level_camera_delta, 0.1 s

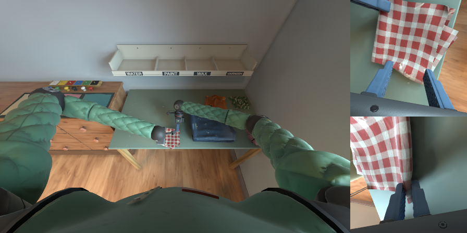R 19 830 504, -7 88 -47, -1 47 88, 12. L -81 770 402, 8 93 37, -6 38 -92, 51. Base. Head 0 52. Camera 1621, 0 79 61, 100 0 0

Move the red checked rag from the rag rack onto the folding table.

R500500500500500500495 L510511475516504500500 B500500500
